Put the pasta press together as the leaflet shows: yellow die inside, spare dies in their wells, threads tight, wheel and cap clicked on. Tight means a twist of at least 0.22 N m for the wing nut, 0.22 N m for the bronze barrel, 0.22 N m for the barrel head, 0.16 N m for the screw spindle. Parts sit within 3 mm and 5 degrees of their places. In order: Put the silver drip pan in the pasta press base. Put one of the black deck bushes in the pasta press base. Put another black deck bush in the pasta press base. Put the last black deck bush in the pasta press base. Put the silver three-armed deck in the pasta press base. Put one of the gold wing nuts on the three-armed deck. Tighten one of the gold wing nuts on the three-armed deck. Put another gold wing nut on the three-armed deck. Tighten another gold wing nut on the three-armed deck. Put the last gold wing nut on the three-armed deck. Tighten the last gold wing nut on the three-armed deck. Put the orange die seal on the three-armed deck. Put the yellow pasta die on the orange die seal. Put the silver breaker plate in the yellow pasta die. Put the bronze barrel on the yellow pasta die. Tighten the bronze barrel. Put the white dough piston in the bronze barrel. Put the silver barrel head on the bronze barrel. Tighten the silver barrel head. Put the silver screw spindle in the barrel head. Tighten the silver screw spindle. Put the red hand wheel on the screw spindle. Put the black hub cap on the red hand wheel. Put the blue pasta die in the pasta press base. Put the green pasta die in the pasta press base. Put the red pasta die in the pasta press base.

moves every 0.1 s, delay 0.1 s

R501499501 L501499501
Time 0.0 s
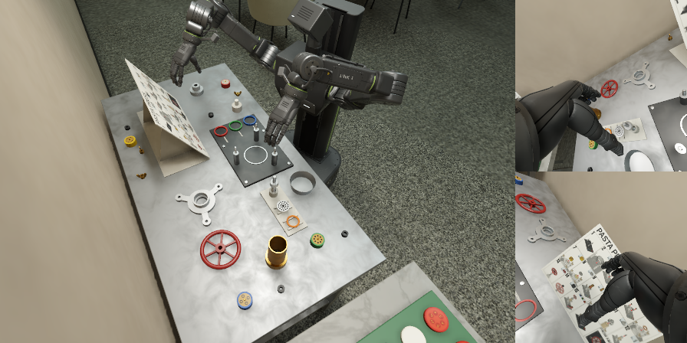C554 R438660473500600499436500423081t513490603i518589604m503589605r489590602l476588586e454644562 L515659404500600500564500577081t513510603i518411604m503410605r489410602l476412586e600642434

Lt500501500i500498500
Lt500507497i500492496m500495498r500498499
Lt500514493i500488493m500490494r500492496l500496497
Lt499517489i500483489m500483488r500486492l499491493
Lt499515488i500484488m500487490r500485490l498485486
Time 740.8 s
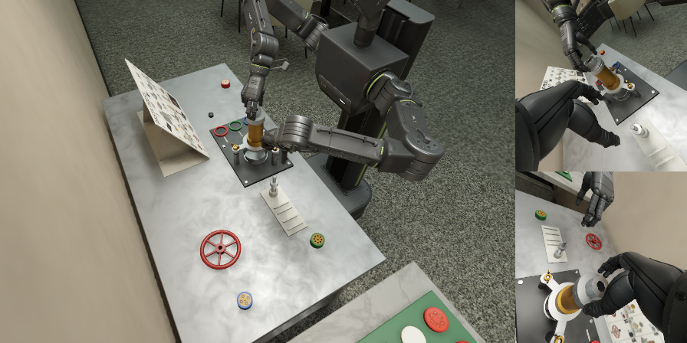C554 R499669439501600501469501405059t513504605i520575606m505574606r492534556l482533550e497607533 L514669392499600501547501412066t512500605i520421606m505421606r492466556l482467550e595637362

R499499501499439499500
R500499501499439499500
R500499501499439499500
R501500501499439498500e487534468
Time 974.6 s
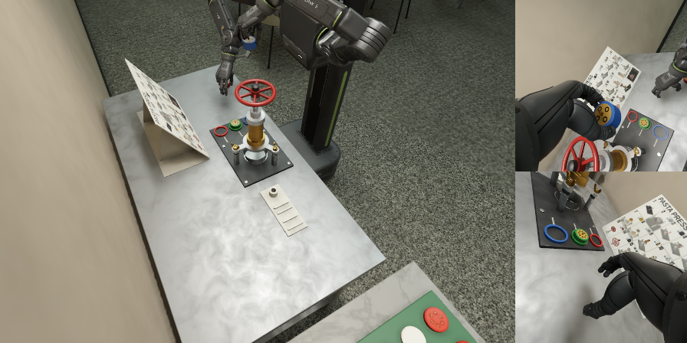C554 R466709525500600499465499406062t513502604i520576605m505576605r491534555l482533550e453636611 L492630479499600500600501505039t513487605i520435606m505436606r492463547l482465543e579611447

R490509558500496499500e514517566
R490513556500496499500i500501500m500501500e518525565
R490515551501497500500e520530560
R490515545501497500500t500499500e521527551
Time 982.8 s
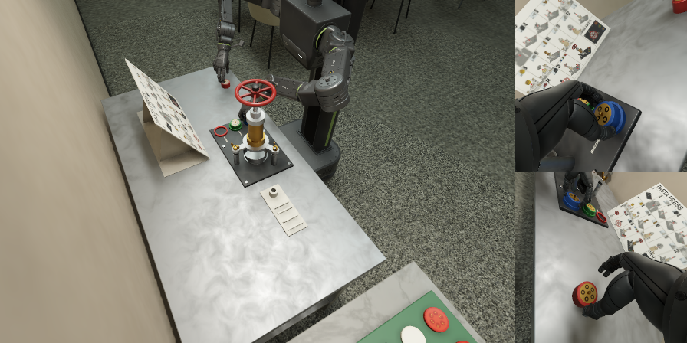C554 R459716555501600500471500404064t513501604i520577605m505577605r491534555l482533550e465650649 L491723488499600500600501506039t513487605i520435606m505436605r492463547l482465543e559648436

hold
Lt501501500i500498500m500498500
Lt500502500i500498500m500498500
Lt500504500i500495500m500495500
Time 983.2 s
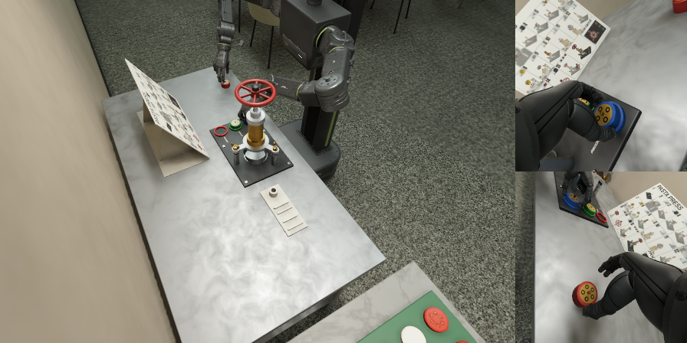C554 R459716555501600500471500404064t513501604i520577605m505577605r491534555l482533550e465650649 L491723488499600500600501506043t512489605i520433606m505434606r492463547l482465543e559648436

Lt500507500i500493500m500492500r500500503l500501503
Lr500502505
Lt500503500r500503504l501502503
Lr500502504l501502503
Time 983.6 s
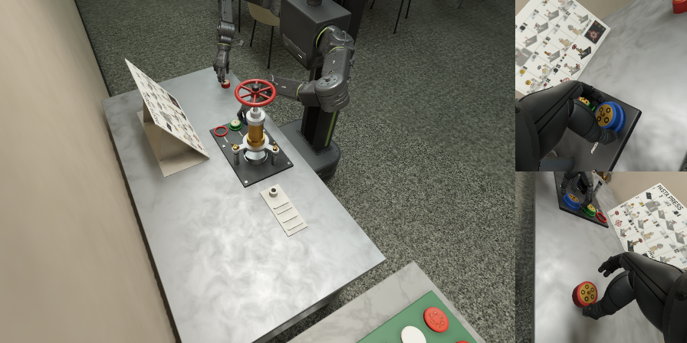C554 R459716555501600500471500404064t513501604i520577605m505577605r491534555l482533550e465650649 L491723488499600500600501506056t512495605i520427606m505427606r492464550l482466545e559648436

L500493501r500500503
L500483500
L500470500r500500502l500500501
L501460499
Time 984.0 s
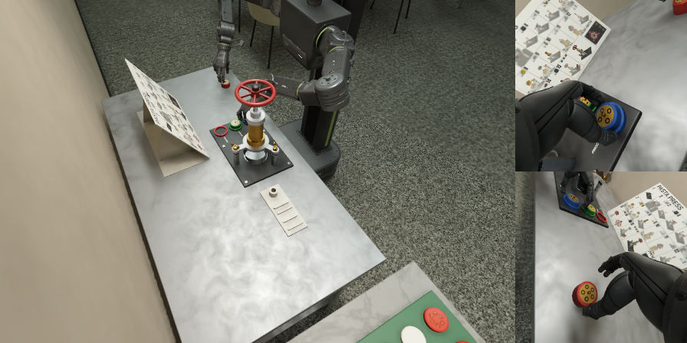C554 R459716555501600500471500404064t513501604i520577605m505577605r491534555l482533550e465650649 L491721488499600500600501506057t512496605i520426606m505426606r492466554l483468548e559647436

L502452500l500500501e514472502
L502448500r500500501e515470503
L502445500e516469504
L502444500l500499501e516471504
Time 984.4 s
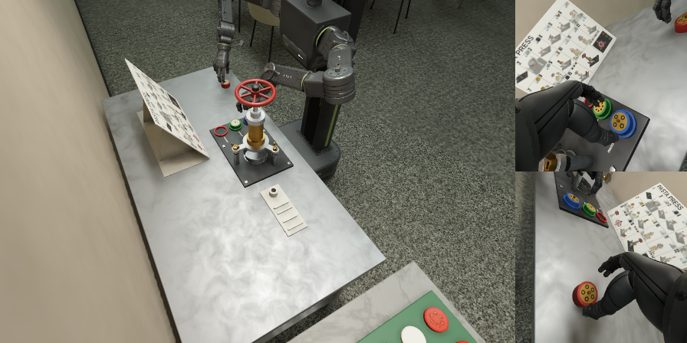C554 R459716555501600500471500404064t513501604i520577605m505577605r491534555l482533550e465650649 L491708488499600500600501506057t512496605i520426606m505426606r492466555l482468549e563640436

L502444499e517474505
L502444499t500502500i500497500m500498500e517476505
L503444498e516478506
L504443499t500503500m500497500e515479506
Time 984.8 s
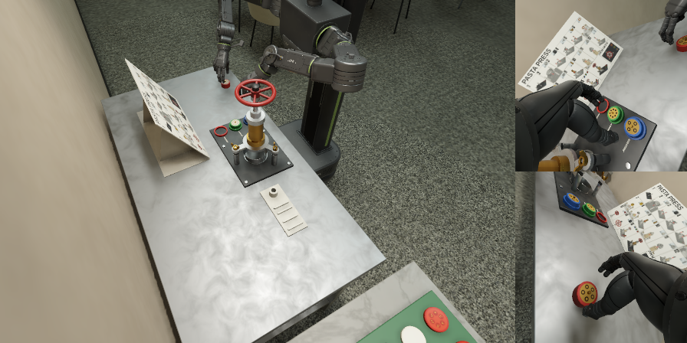C554 R459716555501600500471500404064t513501604i520577605m505577605r491534555l482533550e465650649 L491688487499600500600501506059t512496605i520424606m505425606r492466556l482467550e570629438

L504443499t500503500i500497500m500497500e514481506
L504443498t500503500e513482506
L505443497t500504500i500496500m500496500e512483507
L504443497i500498500e510483507
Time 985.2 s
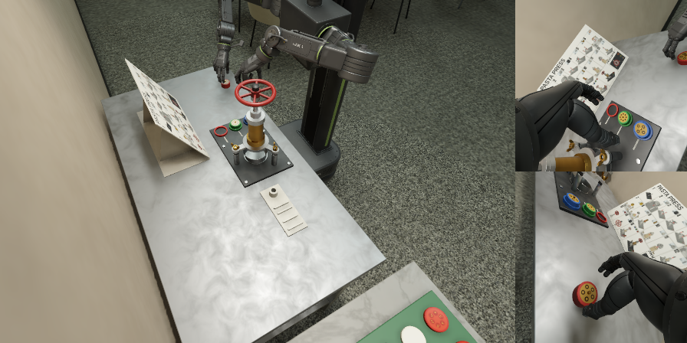C554 R459716555501600500471500404064t513501604i520577605m505577605r491534555l482533550e465650649 L492672487499600500600501506065t512499605i520421606m505422606r492466556l482467550e574625440

L504443497t500504500i500496500m500496500e507484508
L503443497500501500500e504483508
L503443497t500504500i500496500m500496500e502483509
L502443497e502480511
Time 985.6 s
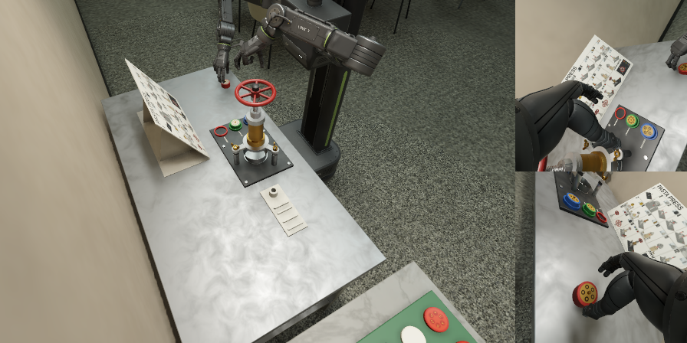C554 R459716555501600500471500404064t513501604i520577605m505577605r491534555l482533550e465650649 L493654486499600500600501506074t512504605i520417606m505418606r492466556l482467550e577620442

L503447497t500504499i500497499m500496499e501480511
L503452497e502479512
L504461498t501504499i500497499m500496500e502482511
L504470498
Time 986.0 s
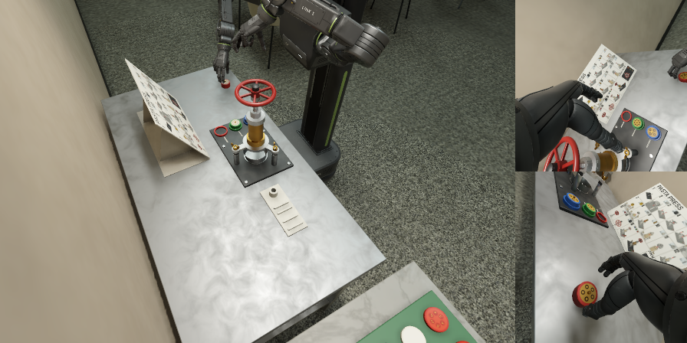C554 R459716555501600500471500404064t513501604i520577605m505577605r491534555l482533550e465650649 L493637484499600500600501505081t512508604i520415606m505414605r492466556l482467550e578613445

L503480499
Lt500501500m500499500
hold
hold
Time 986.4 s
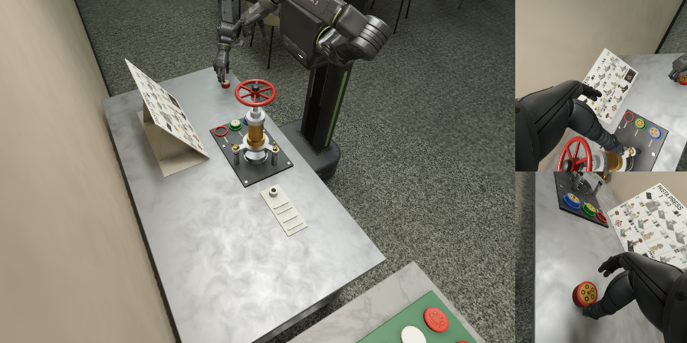C554 R459716555501600500471500404064t513501604i520577605m505577605r491534555l482533550e465650649 L494629484499600500600501505081t513511603i520412605m505411605r492466556l482467550e578610447

hold
hold
R501505501
R501510502
R500516502
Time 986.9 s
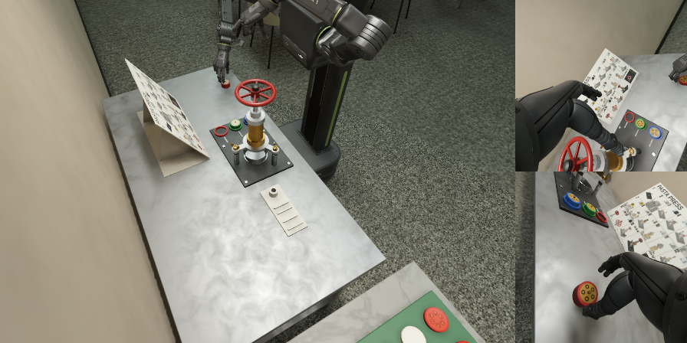C554 R459717555501600500471500404064t513501604i520577605m505577605r491534555l482533550e465650649 L494629484499600500600501505081t513511603i520411605m505410605r492466556l482467550e578610447

R500518501
R500518501
R501516500
R501513501
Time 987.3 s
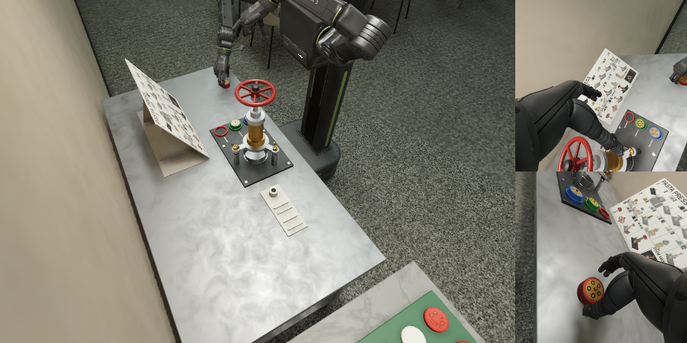C554 R459723556501600500471500404064t513501604i520577605m505577605r491534555l482533550e465652648 L494629484499600500600501505081t513511603i520411605m505410605r492466556l482467550e578610447

R501509501
R501505501
hold
hold
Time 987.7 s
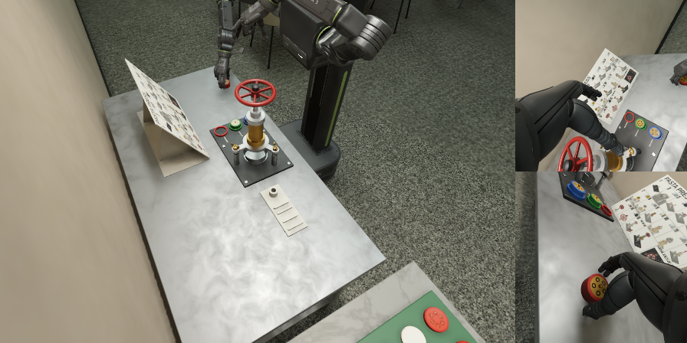C554 R459726556501600500471500404064t513501604i520577605m505577605r491534555l482533550e464654648 L494629484499600500600501505081t513511603i520411605m505410605r492466556l482467550e578610447

R501500500
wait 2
Rt500506500i500494500m500495500
Rt500511500i500489500m500489500
Rt500512500i500488500m500488500
Rt500511500i500488500m500488500
